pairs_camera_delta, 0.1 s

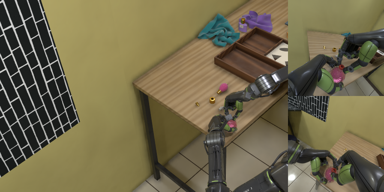R 370 86 1880, -8 86 50, -77 -38 52, 5, tips 15 32 124, 16 60 126, 6 44 69, -10 40 61, -21 40 55. L 369 123 1908, 73 9 68, 53 54 -65, 49, tips 15 -14 124, 24 -77 125, 6 -80 125, -10 -43 56, -22 -42 51. Base. Camera 1484, -12 -71 -69

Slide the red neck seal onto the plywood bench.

R: position x=+0 y=+0 z=+0 grip=-5 thumb thumb_x=+0 thumb_y=+4 thumb_z=-1 index index_x=+0 index_y=-5 index_z=-2 middle middle_x=+0 middle_y=+0 middle_z=-3 ring ring_x=+0 ring_y=+1 ring_z=-2 little little_x=+0 little_y=+1 little_z=-2 | L: position x=+0 y=+0 z=+0 grip=-15 thumb thumb_x=+2 thumb_y=-28 thumb_z=-6 index index_x=-1 index_y=+13 index_z=-2 middle middle_x=+0 middle_y=+14 middle_z=-3 ring ring_x=+0 ring_y=+0 ring_z=+0 little little_x=+1 little_y=+1 little_z=+1 | base forward=+0 left=+0 turn_left=+0.0
